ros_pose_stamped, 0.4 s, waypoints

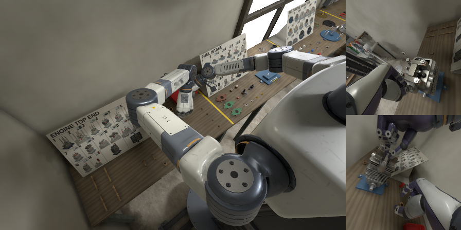R 542 -54 147, -1 24 -97, 27 94 23, 16, tips 23 25 125, 21 67 126, 7 44 74, -10 40 66, -21 39 60. L 448 44 219, 0 0 -100, 77 -64 0, 0, tips 17 -37 124, 16 -56 125, 7 -45 63, -10 -43 56, -21 -42 51. Base. Camera 88 344 950, 44 -31 -84, -58 -82 0
right_pose: {position: {x: 0.5416, y: -0.0537, z: 0.1475}, orientation: {x: -0.134, y: -0.984, z: -0.118, w: 0.022}}
right_gripper: {position: 0.0159}
right_thumb: {thumb_x: 0.0232, thumb_y: 0.0248, thumb_z: 0.1250}
right_index: {index_x: 0.0205, index_y: 0.0674, index_z: 0.1259}
right_middle: {middle_x: 0.0066, middle_y: 0.0440, middle_z: 0.0743}
right_ring: {ring_x: -0.0100, ring_y: 0.0402, ring_z: 0.0657}
right_little: {little_x: -0.0209, little_y: 0.0387, little_z: 0.0597}
left_pose: {position: {x: 0.4480, y: 0.0439, z: 0.2193}, orientation: {x: -0.905, y: -0.426, z: -0.001, w: 0.001}}
left_gripper: {position: 0.0000}
left_thumb: {thumb_x: 0.0166, thumb_y: -0.0374, thumb_z: 0.1243}
left_index: {index_x: 0.0161, index_y: -0.0558, index_z: 0.1255}
left_middle: {middle_x: 0.0066, middle_y: -0.0451, middle_z: 0.0631}
left_ring: {ring_x: -0.0099, ring_y: -0.0426, ring_z: 0.0558}
left_little: {little_x: -0.0214, little_y: -0.0421, little_z: 0.0513}
base: {forward: 0.0000, left: 0.0000, turn_left: 0.000}

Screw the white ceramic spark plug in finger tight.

right_pose: {position: {x: 0.5415, y: -0.0548, z: 0.1468}, orientation: {x: -0.134, y: -0.984, z: -0.118, w: 0.022}}
right_gripper: {position: 0.0155}
right_thumb: {thumb_x: 0.0231, thumb_y: 0.0250, thumb_z: 0.1250}
right_middle: {middle_x: 0.0065, middle_y: 0.0440, middle_z: 0.0744}
right_ring: {ring_x: -0.0102, ring_y: 0.0399, ring_z: 0.0652}
right_little: {little_x: -0.0208, little_y: 0.0387, little_z: 0.0597}
left_pose: {position: {x: 0.4483, y: 0.0423, z: 0.2197}, orientation: {x: -0.905, y: -0.425, z: -0.001, w: 0.001}}
left_gripper: {position: 0.0104}
left_thumb: {thumb_x: 0.0158, thumb_y: -0.0288, thumb_z: 0.1244}
left_index: {index_x: 0.0150, index_y: -0.0651, index_z: 0.1253}
left_middle: {middle_x: 0.0066, middle_y: -0.0446, middle_z: 0.0651}
left_ring: {ring_x: -0.0099, ring_y: -0.0416, ring_z: 0.0593}
left_little: {little_x: -0.0214, little_y: -0.0406, little_z: 0.0543}
base: {forward: 0.0000, left: 0.0001, turn_left: 0.000}
